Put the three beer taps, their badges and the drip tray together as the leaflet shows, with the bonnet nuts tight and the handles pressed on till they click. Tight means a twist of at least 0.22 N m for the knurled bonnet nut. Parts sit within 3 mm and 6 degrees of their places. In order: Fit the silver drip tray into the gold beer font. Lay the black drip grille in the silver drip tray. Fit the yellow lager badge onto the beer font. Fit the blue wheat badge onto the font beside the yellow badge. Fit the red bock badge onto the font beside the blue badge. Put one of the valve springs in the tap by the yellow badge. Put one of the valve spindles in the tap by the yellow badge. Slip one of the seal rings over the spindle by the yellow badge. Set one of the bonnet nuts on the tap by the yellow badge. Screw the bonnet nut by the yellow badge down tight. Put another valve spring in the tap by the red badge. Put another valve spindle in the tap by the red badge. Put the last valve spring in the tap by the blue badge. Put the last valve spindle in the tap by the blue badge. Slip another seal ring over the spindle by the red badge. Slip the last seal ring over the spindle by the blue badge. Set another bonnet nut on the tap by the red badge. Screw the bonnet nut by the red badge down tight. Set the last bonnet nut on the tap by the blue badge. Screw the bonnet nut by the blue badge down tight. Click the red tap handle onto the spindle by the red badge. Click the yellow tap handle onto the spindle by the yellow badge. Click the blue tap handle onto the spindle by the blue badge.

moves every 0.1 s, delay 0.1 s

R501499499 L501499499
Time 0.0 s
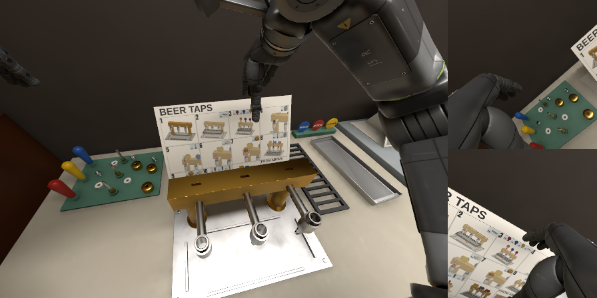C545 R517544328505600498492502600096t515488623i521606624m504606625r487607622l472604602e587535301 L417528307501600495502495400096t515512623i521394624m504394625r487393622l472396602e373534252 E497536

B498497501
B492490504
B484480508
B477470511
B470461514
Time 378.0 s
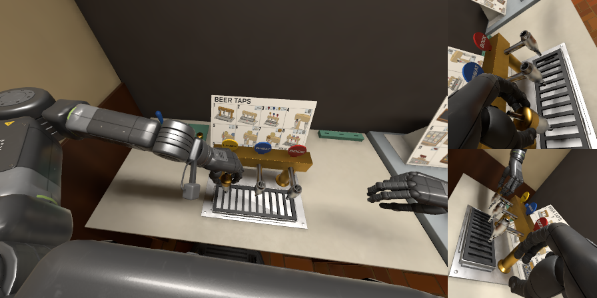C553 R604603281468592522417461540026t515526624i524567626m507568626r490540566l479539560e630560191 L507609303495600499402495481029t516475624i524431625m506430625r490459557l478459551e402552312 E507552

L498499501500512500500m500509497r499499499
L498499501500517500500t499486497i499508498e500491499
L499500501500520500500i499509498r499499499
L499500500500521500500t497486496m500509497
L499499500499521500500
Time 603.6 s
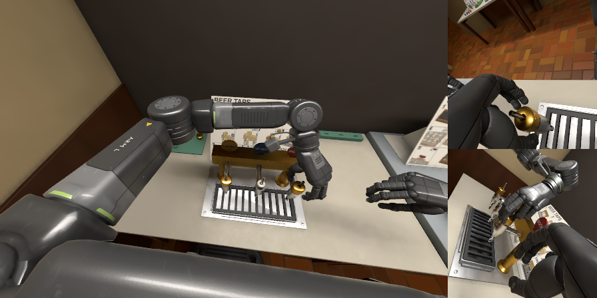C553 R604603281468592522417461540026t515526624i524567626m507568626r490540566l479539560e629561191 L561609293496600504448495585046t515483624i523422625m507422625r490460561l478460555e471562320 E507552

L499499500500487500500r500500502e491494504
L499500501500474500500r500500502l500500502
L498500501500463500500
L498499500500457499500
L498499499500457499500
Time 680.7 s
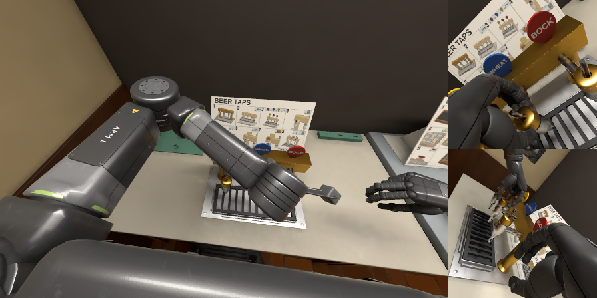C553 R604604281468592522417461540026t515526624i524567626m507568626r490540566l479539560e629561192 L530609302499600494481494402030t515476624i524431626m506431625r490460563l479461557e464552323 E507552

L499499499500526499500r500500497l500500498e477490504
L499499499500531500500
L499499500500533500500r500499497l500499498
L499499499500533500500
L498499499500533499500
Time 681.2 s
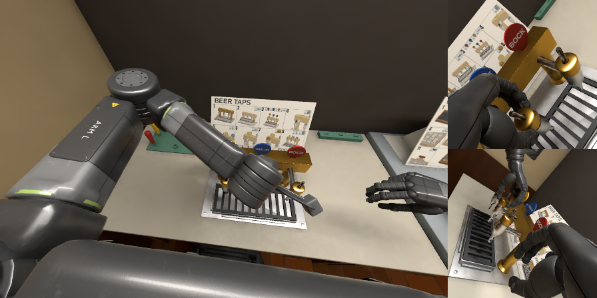C553 R604604281468592522417461540026t515526624i524567626m507568626r490540566l479539560e629561191 L532609302497600495443494418030t515476624i524432625m506432625r490460559l479460553e453549324 E507552

L499499499500534499500r499499498l500499499e469494499
L499499500499534499500
L498499500499533500500
L498499500500533499500r500499499l500499499
L498499500500533499500
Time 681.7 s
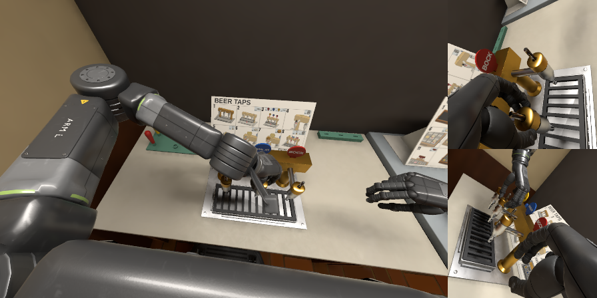C553 R604604281468592522417461540026t515526624i524567626m507568626r490540566l479539560e629561191 L533609301495600497410494457030t515476624i524432625m506432626r490458557l478459552e438546324 E507552

L498499499500533499500
L498499500499533500500
L498499500499532500500
L499499500499532500500
L499499500500533500500
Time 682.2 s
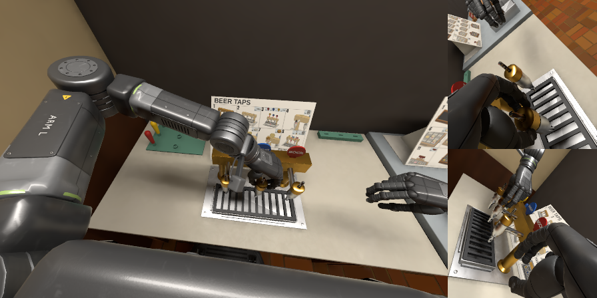C553 R604604281468592522417461540026t515526624i524567626m507568626r490540566l479539560e629561191 L535609299494600500402494516030t515476624i524432625m506431626r490458556l478458551e433543323 E507552

L499499500500534500500
L498499500500533500500t500493499i499506499m500504499r500499500
L498499500500533500500
L498499500500533500500
L498499500500529500500t500491498m500505498
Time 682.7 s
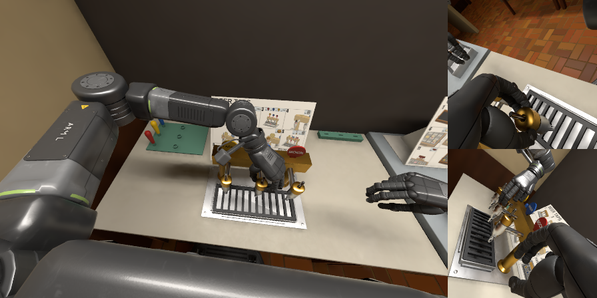C553 R604604281468592522417461540026t515526624i524567626m507568626r490540566l479539560e629561192 L535609297495600503425494566030t515476624i524432626m506431626r490457556l478458551e437551324 E507552

L498499500500523500500t500493498e518506501
L498499500500514500500
Li499505499
Lt501491498
L498499500500500500500t501489498i499506499
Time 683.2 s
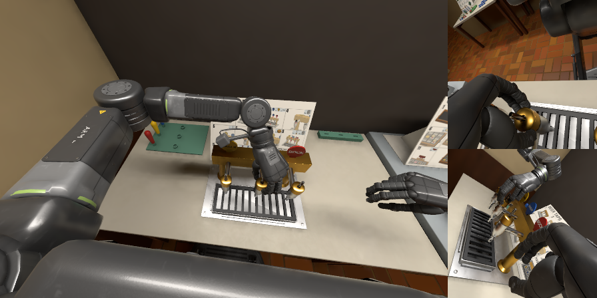C553 R604603281468592522417461540026t515526624i524567626m507568626r490540566l479539560e629561191 L534609296497600504451495587030t515477624i524432626m506432625r490457556l478458551e444555325 E507552

Li499507498m500506498
Lt501492499i499505499m500504499
Lt500498500i500501500m500501500
Lt500501500i500499500m500499500
Lt500501500i500498500m500498500
Lt500502500i500498500m500498500
Lt500502500i500497500m500498500
Lt500506500i500492500m500494500r500501502l500501501
Lt501505500m500494500r500502503l500502504
Lr500502507l501503504
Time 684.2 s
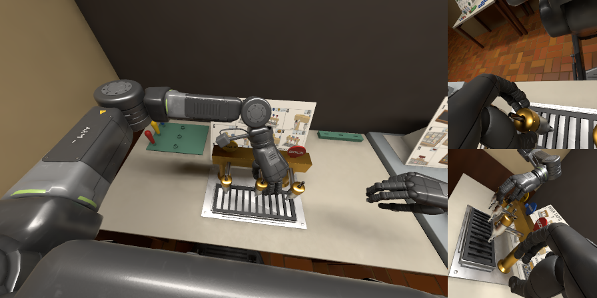C553 R604603281468592522417461540026t515526624i524567626m507568626r490540566l479539560e629561192 L534609296497600504451495587039t514481624i524427626m506427626r490457556l478458551e444555325 E507552

Ll501501505
Lr500500503
Lr500500502l500500503
L499499501500498500500r500500502
L499499501500490500500l500500502
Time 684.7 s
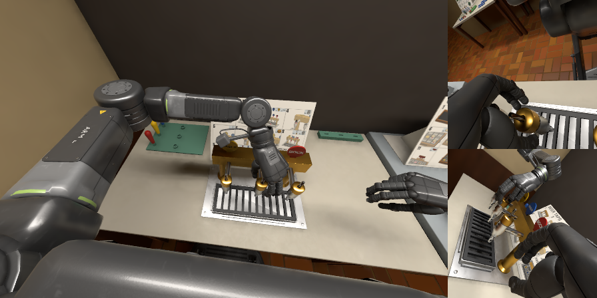C553 R604603281468592522417461540026t515526624i524567626m507568626r490540566l479539560e629561192 L534609296497600504451495587047t515484624i524422626m506423626r490459563l479461557e444555325 E507552

L499499501500480500500i500501499m500500499r500500502
L498500500500466500500r500501501e477483499
Re500499500 L498500500500456500500
L499499500500457499500e483461496
L500497500500462499500
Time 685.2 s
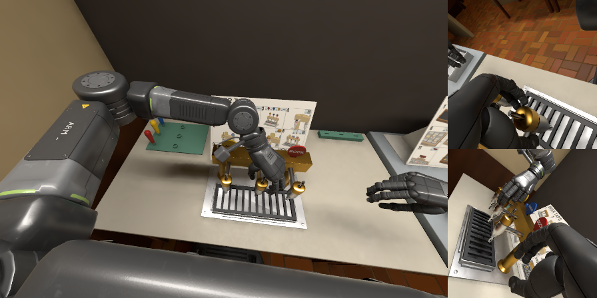C553 R604603281468592522417461540026t515526624i524567626m507568626r490540566l479539560e629561191 L534609297494600503419494559046t515484624i524423625m506423625r490460566l478461559e436548324 E507552

L499500500499465499500
Re500500500 L499499500499465500500e497497499
L499499500500465500500e497526503
Re500499500 L499499501500462500500e503542504
L499500501500456500500
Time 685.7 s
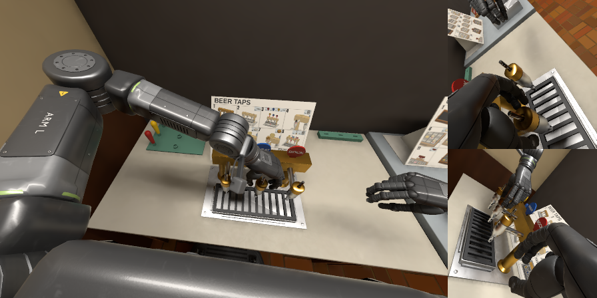C553 R604603281468592522417461540026t515526624i524567626m507568626r490540566l479539560e629561192 L534609300494600499400494502046t515484624i524423625m506423625r490460566l478461559e433542323 E507552

L500499501500450500500
L501500501501448500500
L501499501501448500500
L500499500500448501500e556508498
L499499500500453501500e553499496
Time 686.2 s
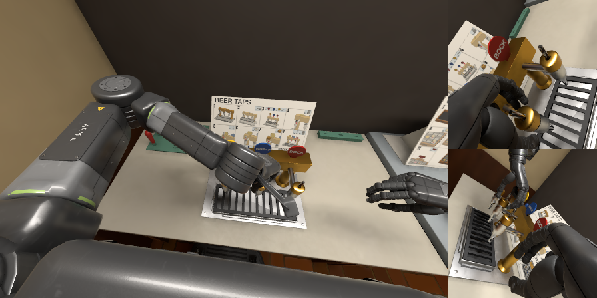C553 R604603281468592522417461540026t515526624i524567626m507568626r490540566l479539560e629561192 L532609302497600495430494429046t515484624i524423625m506423625r490460566l478461559e447553325 E507552

L498499500501468501500e538490496
L498500501501481501500
L498500501500486501500e516495497
L499501501500488501500
L499500501500492501500
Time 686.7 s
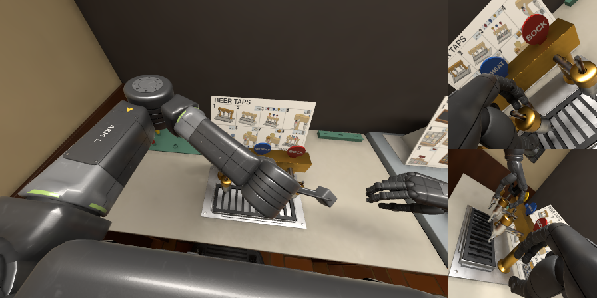C553 R604603281468592522417461540026t515526624i524567626m507568626r490540566l479539560e629561192 L530609302500600494475494403046t515484624i524423625m506423625r490460566l478461559e462552323 E507552

hold
hold
hold
Lt500496500i500503500m500503500
Lt500495500i500504500m500504500
Lt500495500i500504500m500504500
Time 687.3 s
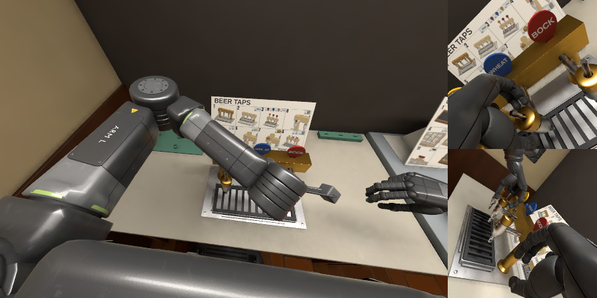C553 R604604281468592522417461540026t515526624i524567626m507568626r490540566l479539560e629561192 L530609303500600494482494402045t515483624i524424625m506423625r490460566l478461559e465552323 E507552

Lt500496500i500504500m500504500
Lt500496500i500504500m500504500
Lt500496500m500504501
Lt499496500i500503501m500504501
Lt500501500i500499500m500505500
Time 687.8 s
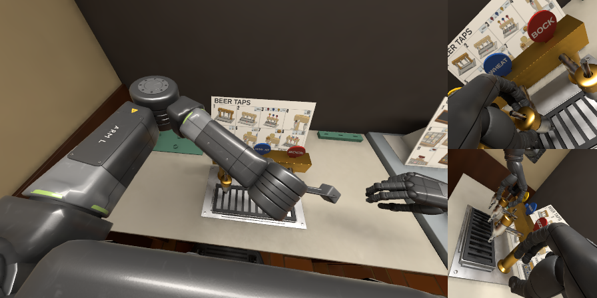C553 R604604281468592522417461540026t515526624i524567626m507568626r490540566l479539560e629561192 L530609303500600494482494402033t515477625i524430625m506430625r490460566l478461559e464552323 E507552

L499500500500502500500t500497499i500501500m500502499
L499500500500507500500t500492498i499502499m500503498r500500499l500500499
L499500500500514500500t500491498r500500497l501500497
L499499500500522499500
L499499500500529499500i500504500m500504499r500500497l501499497
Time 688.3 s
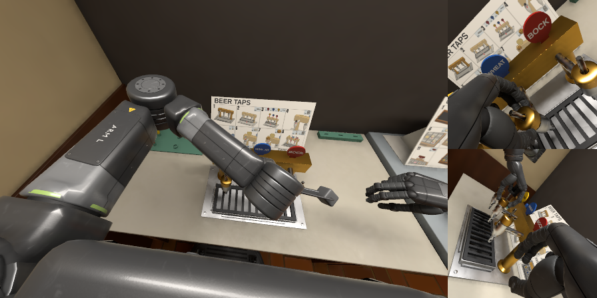C553 R604604281468592522417461540026t515526624i524567626m507568626r490540566l479539560e629561192 L530609302499600494474494404031t516476624i523430625m506431625r490460564l479461558e462552323 E507552

L499499501500532500500r500500497l500500498
L499499501500533500500i500504499l500500498e468492502
L499499500499533500500r500500497l500500498
L499499500499533499500l500499498
L500499500500533499500t500492498r500499497l500499498
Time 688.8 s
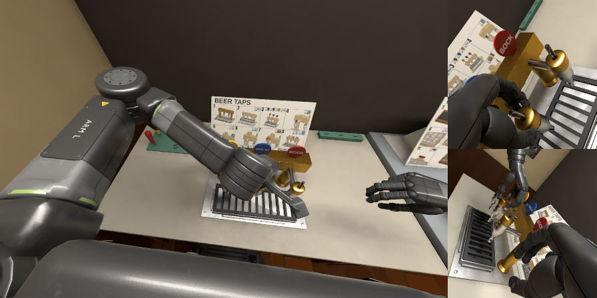C553 R604604281468592522417461540026t515526624i524567626m507568626r490540566l479539560e629561192 L532609302496600496429494430030t516476624i524430625m506431625r490460560l479460554e447548325 E507552

L499499499500533499500t500493499l500499498
L499499499500533500500e479490498
L499499500499533500500r500499499l500499499
L499499500499533499500
L499498500500533499500
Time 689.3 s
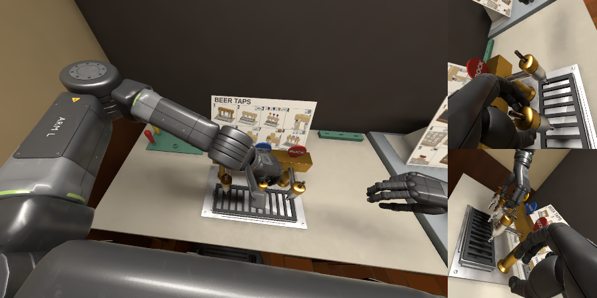C553 R604603281468592522417461540026t515526624i524567626m507568626r490540566l479539560e629560191 L534608300494600498402494479030t515475624i524430625m506431625r490459557l478459552e435544323 E507552

L499499500500533499500r499498499
L499499500500533500500
L499499499500533500500
L499499499500533500500
L499499499500533499500
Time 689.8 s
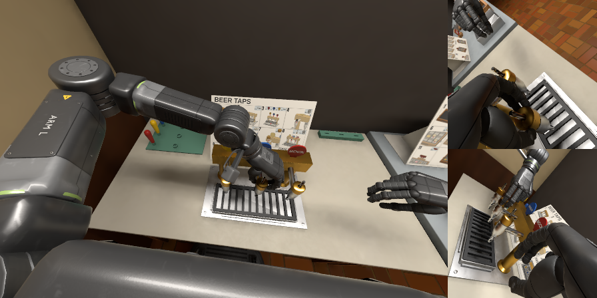C553 R604603281468592522417461540026t515526624i524567626m507568626r490540566l479539560e629561191 L535608299494600501406494533030t515476624i524430625m506431625r490457556l478458551e433544323 E507552

L499499499500533499500
L499499499500534500500e521516502
L499499499500531500500
L499499499500525500500
L498499499500517500500t501491498m500505498
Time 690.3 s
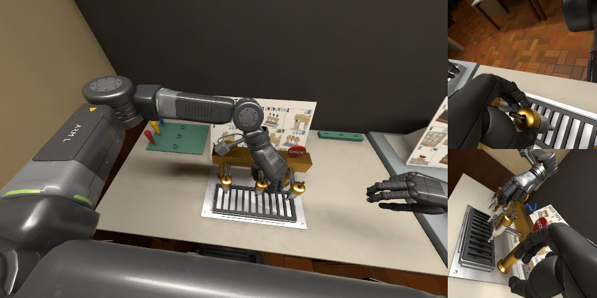C553 R604603281468592522417461540026t515526624i524567626m507568626r490540566l479539560e629561191 L534609296496600504437495578030t515476624i524430625m506431625r490457556l478458551e441553324 E507552

L498499500500509500500t501490498
Lt501489497i500504499m500505498
hold
hold
Lt501490498
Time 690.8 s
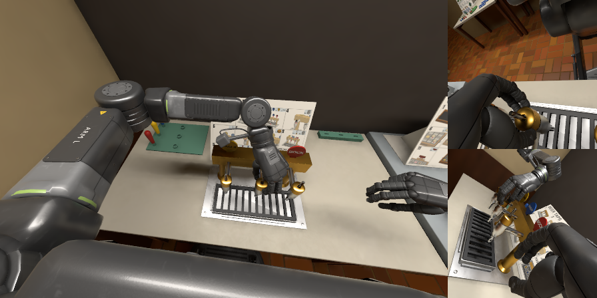C553 R604603281468592522417461540026t515526624i524567626m507568626r490540566l479539560e629561191 L534609296497600504451495587030t515476624i524431625m506431625r490457556l478458551e444556324 E507552

Lt500496499i500501500m500502499
Lt500501500i500499500m500499500
Lm500499500
Lt500501500i500498500m500498500
L499499500t500502500i500497500m500498500
Lt500504500i500496500m500496500
Lt500505500i500495500m500494500r500502503l501502502
Lr501503504l500501502
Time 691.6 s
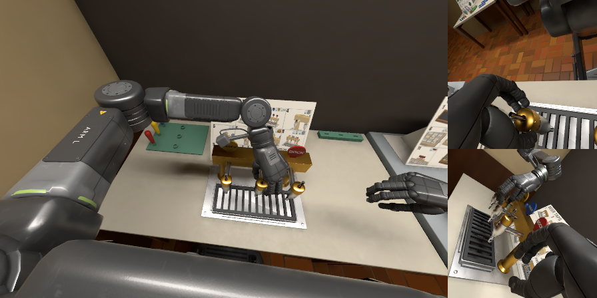C553 R604603281468592522417461540026t515526624i524567626m507568626r490540566l479539560e629561192 L534609296497600504451495587037t515480624i524427625m506428625r490457556l478458551e444555325 E507552

Lr500500505l500502505
Lr500500503
L499500501500494500500
L499500501500485500500i500499500r500500502l500500502e489493500
L498500500500471500500r500500502
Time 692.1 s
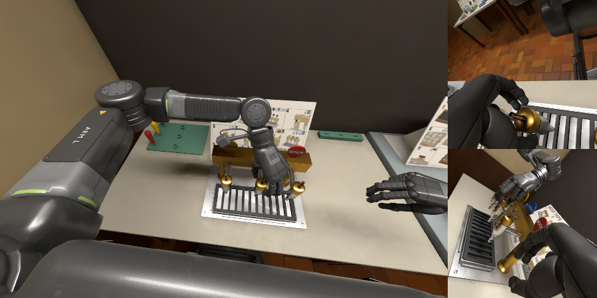C553 R604603281468592522417461540026t515526624i524567626m507568626r490540566l479539560e629561192 L534609296497600504449495586045t515483624i524424625m506423625r490459562l478461556e444555325 E507552

L498499499500458500500r500500502l501500502
L499499500500455500500r500500502e479464497
L499498500500460499500r500500502
L500499500499464499500l500500501
Re500500501 L499499499499465500500r500501501e498486498
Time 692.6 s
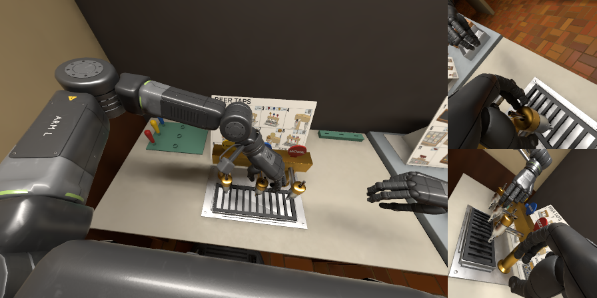C553 R604602281468592522417461540026t515526624i524567626m507568626r490540566l479539560e630560191 L535608298494600502409494540046t515483624i524423625m506423625r490459565l479461559e435542323 E507552

L499500499499464500500r500501501e498514501
L500499500500462500500e501538504
L500499502500457500500
L499500502500452500500
L500498501501449500500
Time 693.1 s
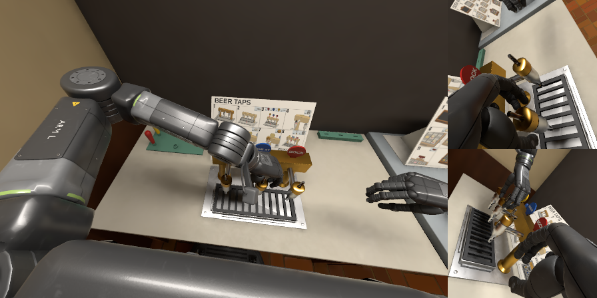C553 R604603281468592522417461540026t515526624i524567626m507568626r490540566l479539560e629561192 L534609300494600497403494478046t515483624i524423625m506423625r490460566l479461559e435549324 E507552

L500499500501447500500
L500499501501447501500
L499500501500449501500e556505496
Re500497500 L499499501500463501500e542495495
L498499501501478501500e526490496
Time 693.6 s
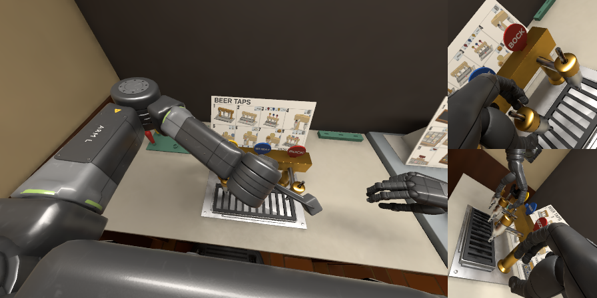C553 R604603281468592522417461540026t515526624i524567626m507568626r490540566l479539560e629561192 L531609302499600494454494411046t515483624i524423625m506423625r490460566l479461559e456554324 E507552

L498499501501486501500
L497501501500487501500
L499500501500491501500
hold
L499500500500499500500
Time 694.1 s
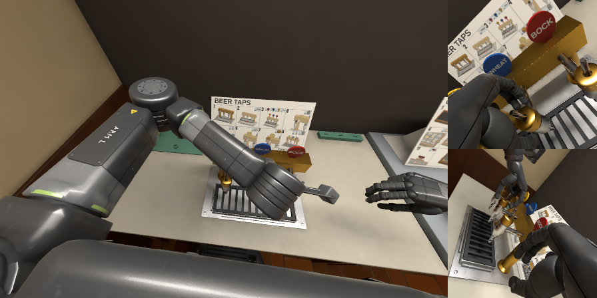C553 R604604281468592522417461540026t515526624i524567626m507568626r490540566l479539560e629561192 L530609303500600494481494402046t515483624i524423625m506423625r490460566l479461559e464553323 E507552

hold
hold
L499499501t500495500i500504500m500505500
hold
Li500504500m500505500
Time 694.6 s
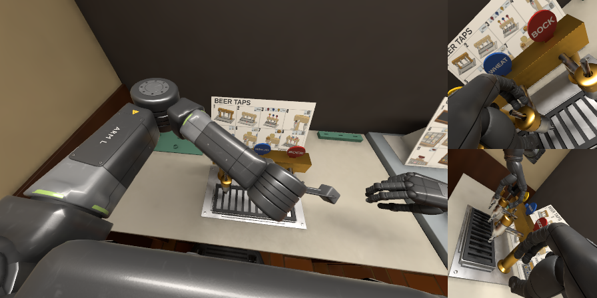C553 R604604281468592522417461540026t515526624i524567626m507568626r490540566l479539560e629561192 L529610302500600494482494402044t515482624i524424625m506424625r490460566l479461559e464553323 E507552

Lt500496500i500504500m500505500
Li500504500m500505500
Lt500497500i500504500m500505500
Lt500501500i500504501m501500500
Lt500498500i499500500m500501499
Lt501494499i499501500m500503499r500500499l500500499
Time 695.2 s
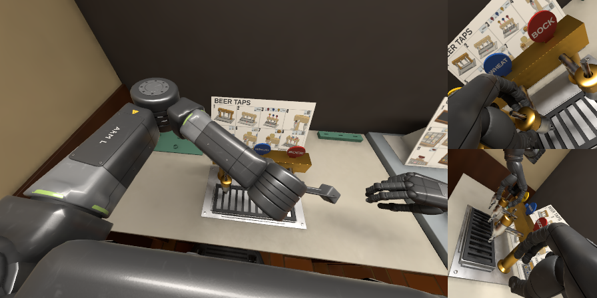C553 R604604281468592522417461540026t515526624i524567626m507568626r490540566l479539560e629561192 L530609303500600494482494402032t515478624i524431626m506431626r490460566l479461559e464553323 E507552

Lt501489498i499502499m500506498r500500497l501500497
L499500500500503500500t501492498m500505498
L500499500500508500500t501492499i500504499m500506499r500500497l501500497
L500499500500516500500r500500497l500500498
L500499500499524500500t500492499r500500497l500500498e479491504
L499500500499530500500t500491498m500506498r500500497l500500498
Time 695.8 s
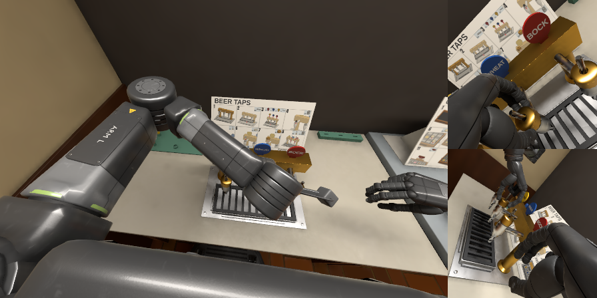C553 R604604281468592522417461540026t515526624i524567626m507568626r490540566l479539560e629561192 L530609303499600495472494404030t515476624i524430625m506432626r490460562l479461556e462552323 E507552

L499499500500532499500i499504499r500499497l500499498
L499499500500533499500l500499498
L499499500500533499500t500491498r500499498l500499498e467494501
Re500499500 L499499500500533500500i500505499r500499498
L499499500500533500500t500490498l500499499
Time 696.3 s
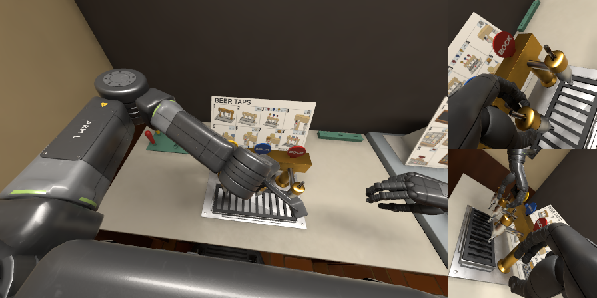C553 R604603281468592522417461540026t515526624i524567626m507568626r490540566l479539560e629561191 L532609302496600496427494432030t515476624i523430625m506432626r490459558l479459552e447549325 E507552

L499499499499533499500m500507498r500499499l500499499
L499500499499533499500t500489498r499499499
L499499499499532499500r499499499
L499499499500533500500
L499499499500533500500
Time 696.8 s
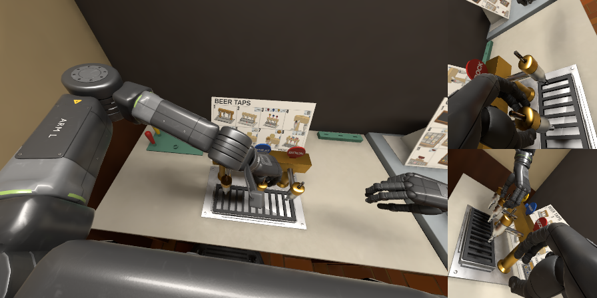C553 R604604281468592522417461540026t515526624i524567626m507568626r490540566l479539560e629561192 L534610301494600498402494481030t515475624i524431625m506432626r490458556l478458551e435546324 E507552

L499500499500533499500
L499500499499533499500
L499500499500533500500
L499500499500533500500
L499500499500534500500
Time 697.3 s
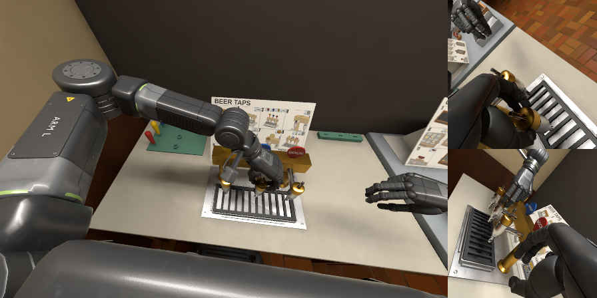C553 R604604281468592522417461540026t515526624i524567626m507568626r490540566l479539560e629561192 L535610299495600501407495535029t514476624i524431625m506432626r490458556l478458551e434545323 E507552

L498499500500534500500
L498499500500533500500
L498499500500530500500
L498499499500524500500
L499499499500516500500
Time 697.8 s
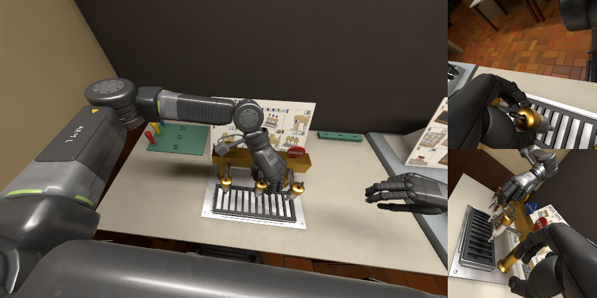C553 R604604281468592522417461540026t515526624i524567626m507568626r490540566l479539560e629561192 L534610297496600504439495579029t514476624i524431625m506432626r490458556l478458551e441554324 E507552

hold
hold
L498499500500500500500
hold
hold
Lt501491498i499503499m500505498
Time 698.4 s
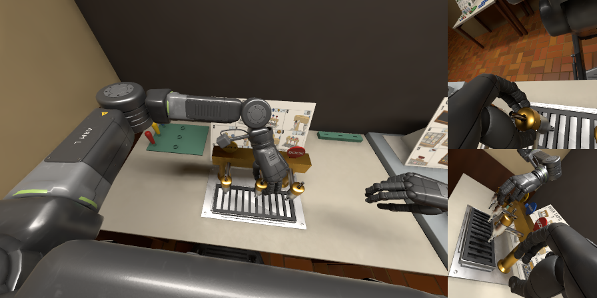C553 R604604281468592522417461540026t515526624i524567626m507568626r490540566l479539560e629561192 L534610296497600504451495587029t514476625i524431625m506432626r490458556l478458551e444556324 E507552

Lt500496499i500501499m500502499
Lt500501500i500499500m500499500
Lt500501500i500499500m500499500
Lt500502500i500498500m500498500
Lt500502500i500497500m500498500
Lt501505500i500495501m500494500r500500501l500500501
Lt501506500i500494501m500493500r500500503l500502504
Lt501504500i500496500r500501503l500501503
Lr500502507l501502505
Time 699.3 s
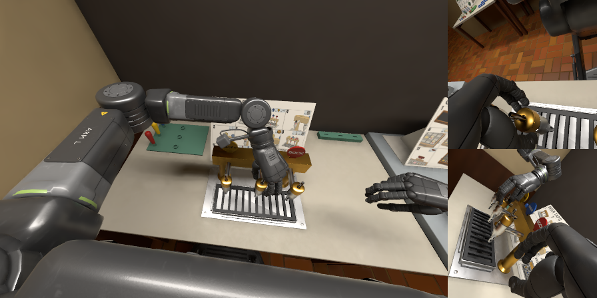C553 R604604281468592522417461540026t515526624i524567626m507568626r490540566l479539560e629561192 L534610296497600504451495587042t515482625i524425626m506425626r490458557l478459552e444556325 E507552

Ll500500503
L499499500r500500504l500500503
L499499500500499500500m501500499r500500502l500500502
L499499500500492500500r500500502
L499500500500482500500l501500501e487492500
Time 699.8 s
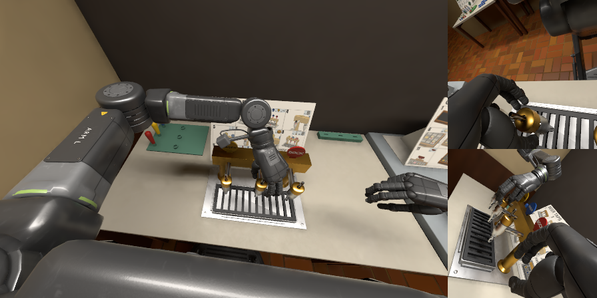C553 R604604281468592522417461540026t515526624i524567626m507568626r490540566l479539560e629561192 L534610296497600504450495587046t515484625i524423625m506423626r490460564l478460558e444556325 E507552

L499500501500468500500l501500501
L499500501500458500500e476475498
L499499500500457499500l500501501e481464497
Re500499499 L499499499500460499500
L499499499500464500500e496469497
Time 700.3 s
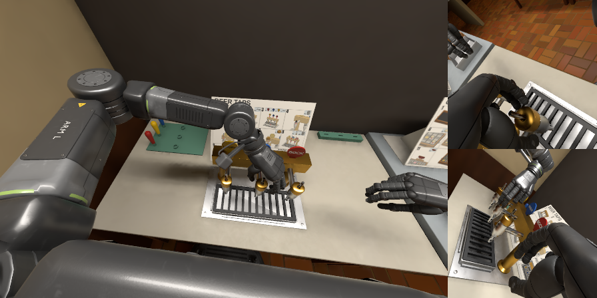C553 R604604281468592522417461540026t515526624i524567626m507568626r490540566l479539560e629561192 L535610298495600502413494550046t515484625i524423625m507423625r490460566l479461559e435546324 E507552

L499498499499465500500e497495498
L498500500499464500500e496521502
L499500501500461500500
L500499502501457500500
L500499501501453500500
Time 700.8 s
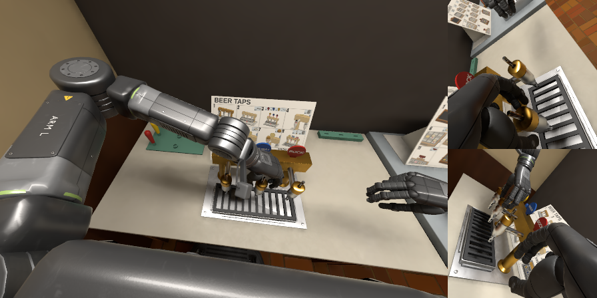C553 R604603281468592522417461540026t515526624i524567626m507568626r490540566l479539560e629561192 L534609300494600498401494490046t515484625i524423625m507423625r490460566l478461560e434544323 E507552

L500499501500449500500
L500499501500448500500
L500499500500448500500
L500499500501450501500e555508496
L499500500501464501500e542501495
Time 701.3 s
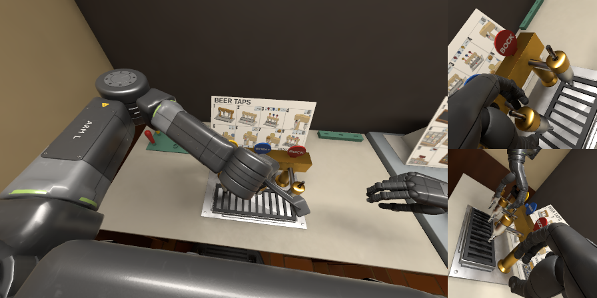C553 R604603281468592522417461540026t515526624i524567626m507568626r490540566l479539560e629561192 L532609302498600494441494420046t515484625i524423625m507423625r490460566l478461560e451550325 E507552

L499500500501479501500e526494496
L498501501500486501500
L499499501500487501500
L499500501500491501500
hold
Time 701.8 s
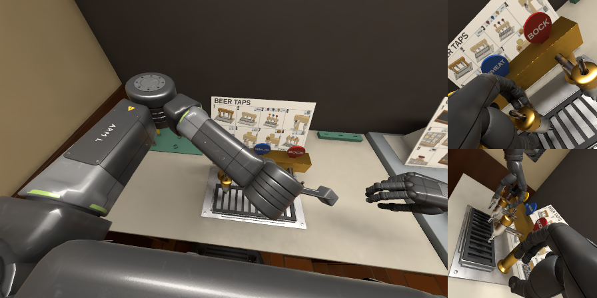C553 R604604281468592522417461540026t515526624i524567626m507568626r490540566l479539560e629561192 L530610302500600494479494402046t515484625i524423625m507423625r490460566l478461560e464551323 E507552

hold
hold
Lt500497500i500502500m500502500
Lt500495500i500505500m500505500
Lt500495500
Lt500495500i500504500m500505500
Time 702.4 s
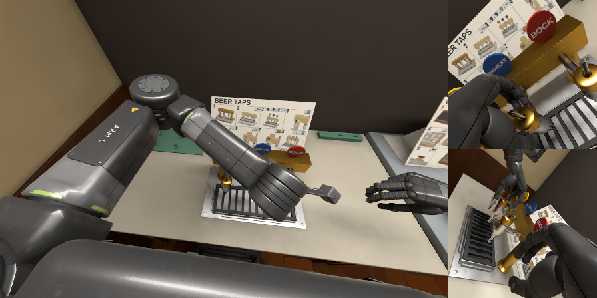C553 R604604281468592522417461540026t515526624i524567626m507568626r490540566l479539560e629561192 L530610302499600494482494402042t515482625i524425625m507425625r490460566l478461560e465551323 E507552

Lt500495500i500504500m500504500
Lt500496500i500504500m500504500
Lt500498500i500504500m500505500
Lt500497499i499500500m500501500
Lt500492498i499502499m499502499r500500498l501499498
Lt501488497i499504499m499504498r500500497
